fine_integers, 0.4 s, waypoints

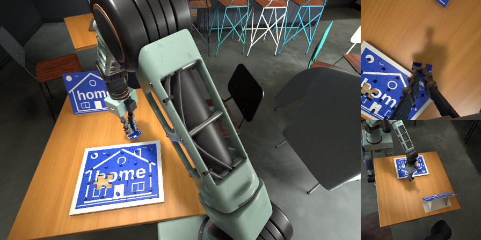R 480 253 86, 0 0 -100, 77 -63 0, 11. Base. Camera -3 122 663, 65 -10 -76, -16 -99 0
48001,25281,8603,-28380,-13450,-24,1092,0,0,0

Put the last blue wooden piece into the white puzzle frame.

40866,29211,8566,-31372,-1996,-43,0,0,26,0
